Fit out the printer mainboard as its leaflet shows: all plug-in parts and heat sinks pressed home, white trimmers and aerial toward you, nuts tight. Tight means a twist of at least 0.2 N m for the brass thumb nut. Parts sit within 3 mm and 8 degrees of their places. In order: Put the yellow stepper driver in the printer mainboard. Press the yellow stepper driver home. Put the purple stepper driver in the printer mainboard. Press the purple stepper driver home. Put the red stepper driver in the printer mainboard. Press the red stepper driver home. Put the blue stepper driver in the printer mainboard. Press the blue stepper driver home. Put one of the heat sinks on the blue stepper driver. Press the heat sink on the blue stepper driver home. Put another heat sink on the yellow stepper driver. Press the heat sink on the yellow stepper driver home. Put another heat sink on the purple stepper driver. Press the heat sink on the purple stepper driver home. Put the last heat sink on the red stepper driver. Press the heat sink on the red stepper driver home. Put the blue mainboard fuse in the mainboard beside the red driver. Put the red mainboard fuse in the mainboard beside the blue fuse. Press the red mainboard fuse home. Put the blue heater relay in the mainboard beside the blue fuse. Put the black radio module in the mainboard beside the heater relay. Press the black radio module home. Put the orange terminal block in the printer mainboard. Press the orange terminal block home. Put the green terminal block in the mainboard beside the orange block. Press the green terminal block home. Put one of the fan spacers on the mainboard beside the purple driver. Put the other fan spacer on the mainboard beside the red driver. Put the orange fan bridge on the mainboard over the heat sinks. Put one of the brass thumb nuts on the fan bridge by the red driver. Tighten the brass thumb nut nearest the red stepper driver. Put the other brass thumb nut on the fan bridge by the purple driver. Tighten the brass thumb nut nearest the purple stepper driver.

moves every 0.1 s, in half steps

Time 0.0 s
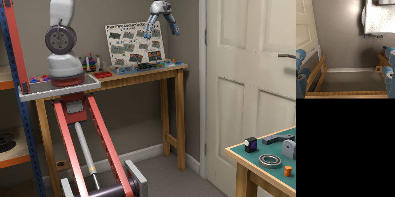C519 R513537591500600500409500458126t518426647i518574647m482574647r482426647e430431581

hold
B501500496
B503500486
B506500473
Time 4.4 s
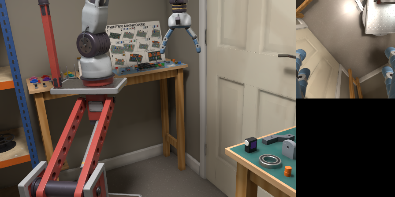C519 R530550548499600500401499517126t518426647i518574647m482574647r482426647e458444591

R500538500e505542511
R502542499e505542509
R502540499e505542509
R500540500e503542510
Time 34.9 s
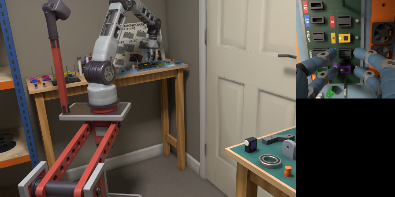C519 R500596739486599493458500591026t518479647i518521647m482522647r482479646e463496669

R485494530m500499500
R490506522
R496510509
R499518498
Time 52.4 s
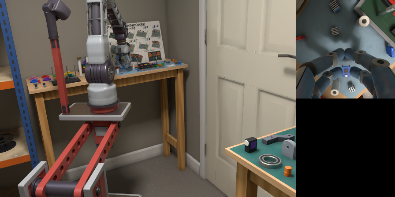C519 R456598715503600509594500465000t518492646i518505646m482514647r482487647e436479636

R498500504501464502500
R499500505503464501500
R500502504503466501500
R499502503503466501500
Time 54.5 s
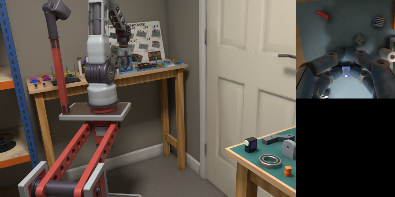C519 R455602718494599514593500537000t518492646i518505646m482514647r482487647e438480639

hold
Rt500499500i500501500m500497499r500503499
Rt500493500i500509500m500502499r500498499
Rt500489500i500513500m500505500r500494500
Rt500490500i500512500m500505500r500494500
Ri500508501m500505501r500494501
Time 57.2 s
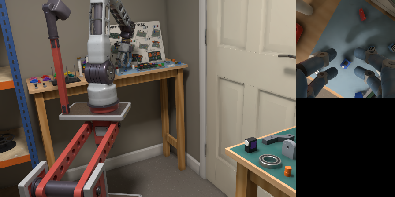C519 R455596716482598500548509588028t518478646i518522647m482523647r482478646e441481642

R500500496501464509500
R500500496501464509500
R500500496502464508500
R500500496502464508500
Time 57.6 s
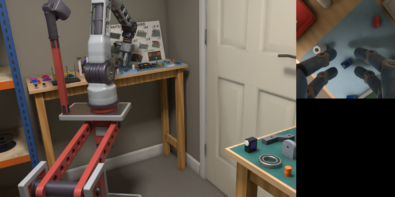C519 R455596715476597495521510597028t518478646i518522647m482523647r482478646e442481645

R500502496503466510500
R498502497503466510500
R500500496505464511500
R500500496505464511500
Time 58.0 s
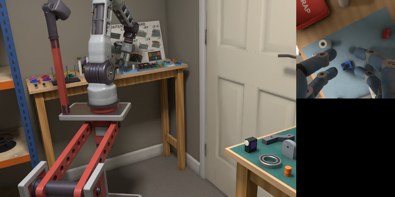C519 R454596714471595491494508600028t518478646i518522647m482523647r482478646e444482647

R500500496505466511500
R500500496505468511500
R500502496505470511500
R498500497505476509500
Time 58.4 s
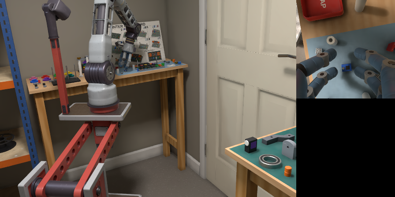C519 R454596712465593486470503595028t518478646i518522647m482523647r482478646e446483650

R499500498504484507500
hold
hold
hold
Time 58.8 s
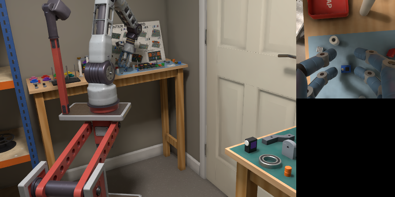C519 R454596712464592486463500593028t518478646i518522647m482523647r482478646e446483650

R500514500
R500526500
R500526500
R500516500t500501500i500498499m500497499r500501500
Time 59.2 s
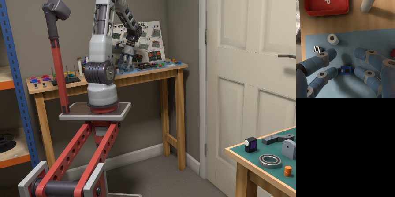C519 R454600712464592485463500593028t518478646i518522647m482523647r482478646e447484652

R500508500t500504500i500494499m500494499r500505500
R500504500i500495500m500494500
Rt500504500i500496500r500505500
Rt500504500i500496500m500495500r500505500
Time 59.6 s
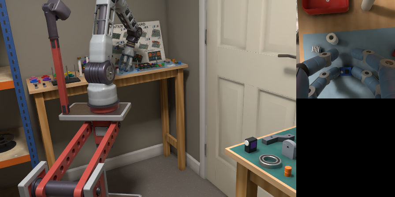C519 R454601712464592486463500593019t518482646i518517646m482517647r482482646e447485653

Rt500504500i500495500m500495500r500505500
Rt500504500m500499500r500499500
R500502500t500504500i500496500
Rt500504500i500495500m500500499r500500499
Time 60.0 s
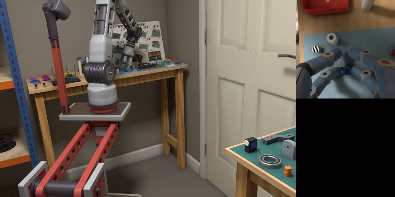C519 R454601712464592486463500593009t518488646i518512646m482517647r482482647e447485653

Rt500504500
Rt500504500i500495500
R500500500t500504500i500495500r500500501
Rt500504500r500500501
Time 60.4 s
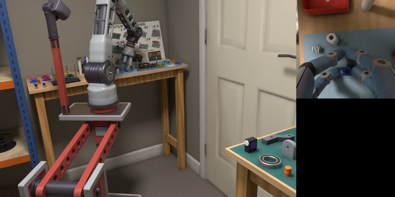C519 R454601712464592486463500593000t518492646i518507647m482517647r482482647e447485653

R500498500t500501499i500498498m500497499r500503499
Rt500504497i500493496m500491497r500508497
R500500500t500502498i500496497m500495498r500505498
Ri500496499
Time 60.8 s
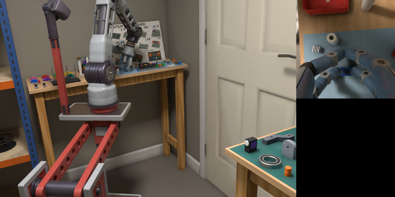C519 R454601712464592486463500593000t518493646i518506646m482516646r482483646e447485653

Rm500496499
hold
hold
hold
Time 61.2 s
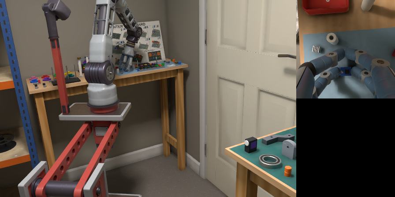C519 R454601712464592486463500593000t518493646i518506646m482516646r482483646e447485653

hold
hold
R500486500
R500470500
R501444502500498500500
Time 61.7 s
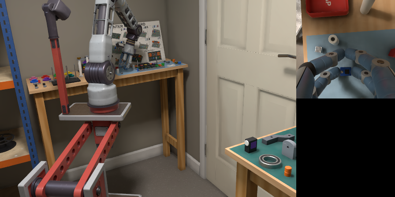C519 R454597712464592485463500593000t518493646i518506646m482516646r482483646e446484651

R508428505
R531432516500498500500
R559450532
R575474543501498502500
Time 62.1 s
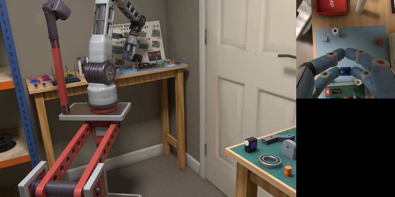C519 R463583717464592485462499592000t518493646i518506646m482516646r482483646e447483649

R583492548501496502500
R586502549
R586502549499498498500
R585504547499498498500
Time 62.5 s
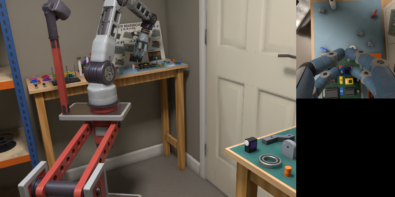C519 R481583728464592484460500591000t518493646i518506646m482516646r482483646e457490660

R582510546
R567532537500498500500
R544552527
R523552514
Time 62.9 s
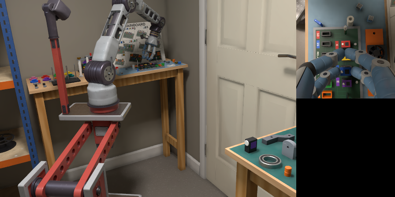C519 R494591735463592483458500591000t518493646i518506646m482516646r482483646e467499671

R508536505
R500518500
hold
hold
hold
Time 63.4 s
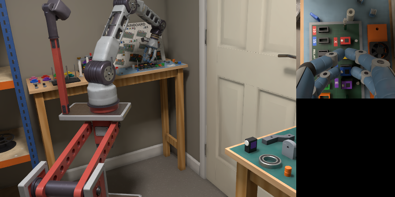C519 R494594735464592484459500591000t518493646i518506646m482516646r482483646e468501672

hold
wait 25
R501506502500498500500t500501499i500497498
R501512502
R501510502500498500500t500502500
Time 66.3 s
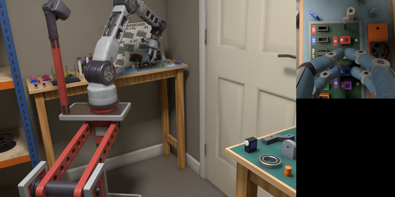C519 R494596735464592484458500591000t518492646i518505646m482516646r482483646e469501673

R500506500
R500506500
Rt500502499
R500504500t500502499
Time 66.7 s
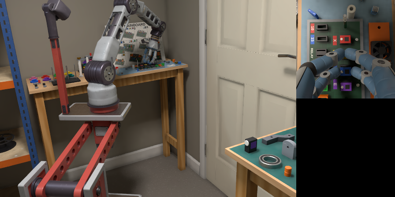C519 R494597735464592483457500590000t518493646i518506646m482516646r482483646e469502673

R500504500
R500504500
hold
hold
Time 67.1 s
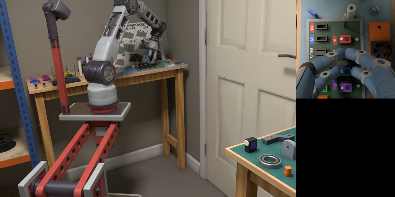C519 R494598735464592483457500590000t518493646i518506646m482516646r482483646e469502674

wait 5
Ri500497499
Rt500497500i500502500m500498499r500502499
Rt500491501i500510501m500502500r500498500
Rt500487500i500514500m500504500r500496500
Rt500490500i500513500m500504500r500496500
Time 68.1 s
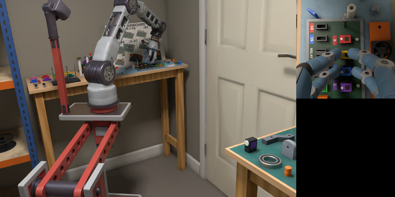C519 R494598735464592483457500590013t518484647i518514646m482518646r482481646e469502674

Ri500508500
hold
hold
Rm500502500
Rm500502500
Rm500503501
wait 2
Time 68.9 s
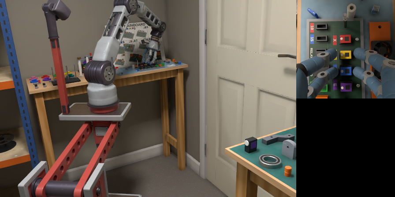C519 R494598735464592483457500590026t518479646i518521646m482520646r482479646e469502674

R498488501
R497478507
R491480520m500501500
R485492530m500499500
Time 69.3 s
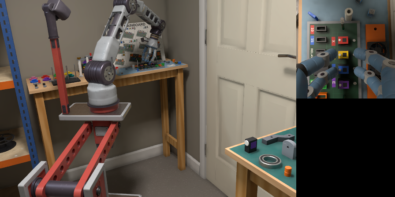C519 R493594737464592484457500590026t518479646i518521646m482523647r482479646e468501674

R489504521
R497512507
R497518499
R495522496
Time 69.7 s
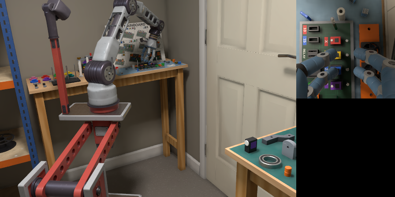C519 R492595740464592483457500590026t518479646i518521646m482522647r482479645e468503676

R495524496
Rr500499503
R499506503r500498504
R501494506r500497505
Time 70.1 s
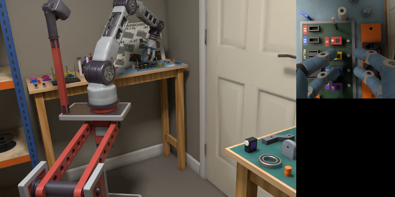C519 R492596739465592483457500590026t518479646i518521646m482521647r482480645e468502675

R500482504r500497504
R501476502
R500480500r500501500
Rr500501498
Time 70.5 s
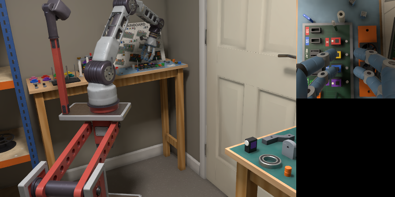C519 R492592740464592483457500590026t518479646i518521646m482521647r482477648e467502675

Rr500501498
hold
R500498500t500501501i500499501m500498500r500503500
R500486500t500500501i500500501r500501499
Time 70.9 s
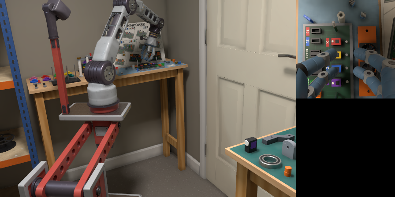C519 R492591740464592483457500590026t518480647i518521647m482521647r482480647e467502675

R495472499499502498500t500506498i500491498m500490497r500509497
R469468491500512496500t500502500i500498500m500498500r500501500
R441472484500524493500t500503499i500496499m500497499r500502500
R425482477502532492500t500499501i500501501m500503501r500498502
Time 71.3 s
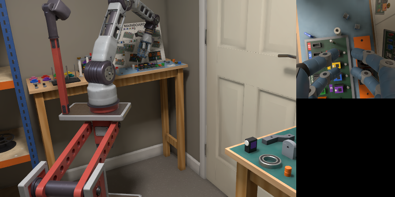C519 R483585738466593488469501595018t518483646i518517646m482516646r482483646e462496670

R420492476502534492500r500499501
R417498475500536493500m500502501
R418500477500536493500
R420502476501534495500
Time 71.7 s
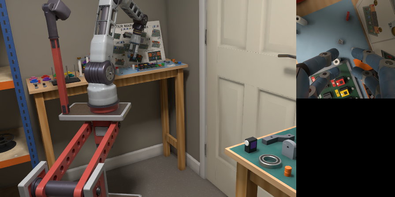C519 R466585733470595497495501600020t518482647i518518647m482518647r482482647e450487657

R423508477502534496500
R437530482502534496500
R455548488501530497500
R477548493500518500500
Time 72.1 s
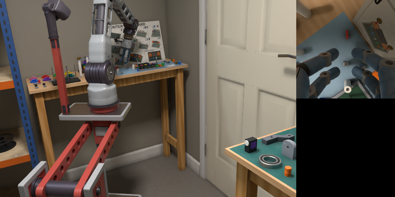C519 R453593729473596505518500598020t518482647i518518647m482518647r482482647e444483650

R493536497
R500520500
hold
hold
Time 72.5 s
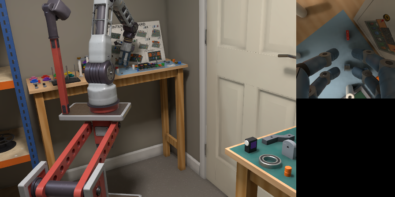C519 R453596729473596505519500598020t518482647i518518647m482518647r482482647e444484651

R502514503
R503528505
R502528503
R500518500t500502500i500498500m500498500r500502500
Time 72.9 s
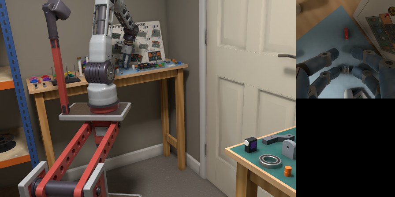C519 R454601730472596505519500598020t518482647i518518647m482518647r482482647e445485654

R500510500t500506500i500495500m500495500r500505500
R500504500i500495500m500495500r500505500
Rt500506500i500495500m500495500r500505500
Rt500505500i500494500m500494500r500505500
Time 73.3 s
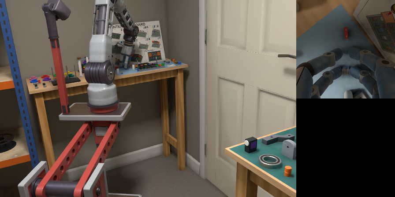C519 R454602730472596505519500598007t518489647i518512647m482513647r482487647e445485655

Rt500505500i500494500m500494500r500506500
Rt500505500i500494500m500499500r500500499
Rt500501499i500498499m500496498r500503498
Rt500503498i500495497m500491496r500509496
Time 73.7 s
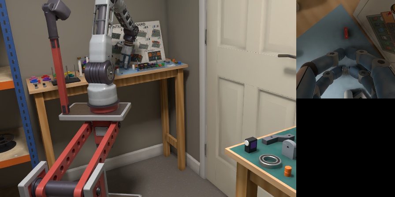C519 R454602730473596505519500598000t518493647i518507647m482512647r482487647e445485655

Rt500506496i500490495m500486494r500514495
Rt500508496i500488494m500484493r500516493
R500498500t500502500i500497499m500493498r500507498
R500484500t500501500
R500466500499502498500i500498499
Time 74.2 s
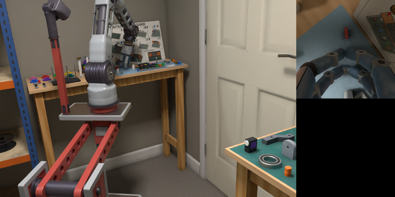C519 R453600730472596505519500598000t518493646i518506646m482512647r482488647e445485654

R505444501499508498500
R511430503500516500500
R530442507500526500500t500502499
R549462512499534498500
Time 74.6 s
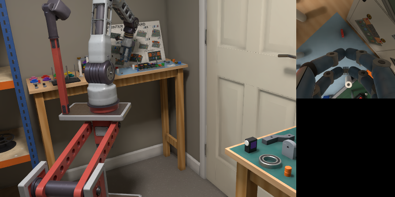C519 R457588731474596508530500595000t518493646i518507646m482512647r482488647e443482648

R560484515499538498500
R563494515501538497500
R564500517500538500500
R563500515500538500500
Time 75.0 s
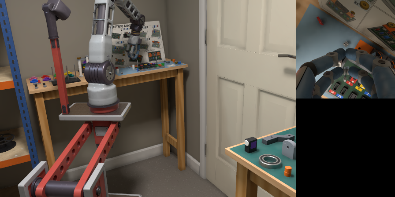C519 R470585734478596515556500583000t518494646i518507646m482512647r482488647e447483649

R564500517500538500500
R564500517502538499500
R564502517502538499500
R562504514502538499500
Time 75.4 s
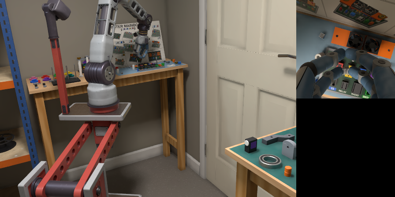C519 R485586738483596521577500563000t518494646i518507646m482512647r482488647e452485651

R558516514503536501500
R549528512501534502500
R530534507500524500500
R514534503502510499500
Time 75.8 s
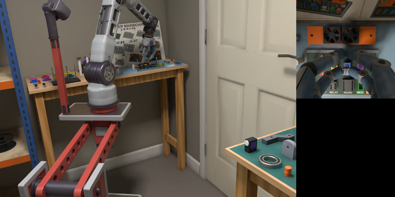C519 R495591741488596524590501543000t518494646i518507646m482512647r482488647e457487655

R503520501
R500508500
R500500500500500500500
hold
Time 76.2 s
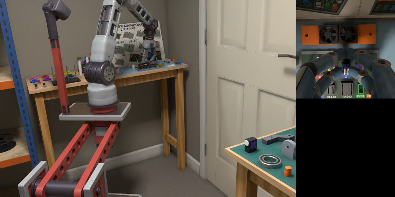C519 R495593741488596525591500543000t518494646i518507646m482512647r482488647e457488656

hold
R500504500499502498500
R500510500
R498510501
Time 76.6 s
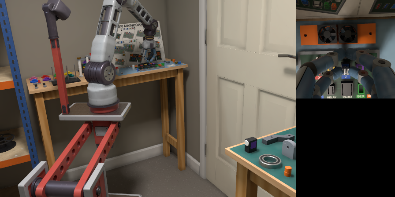C519 R495594741489596525591500542000t518494646i518507646m482512647r482488647e457488656

R500508500
R500506500
hold
hold
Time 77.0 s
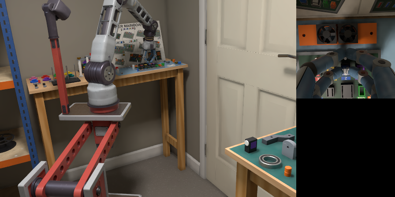C519 R495596741489596525591500542000t518494646i518507646m482512647r482488647e457488656

R500502500
Rt500501499i500498499m500494497r500506498
Rt500496500i500503500m500498498r500502499
Rt500491500i500508500m500503499r500497499
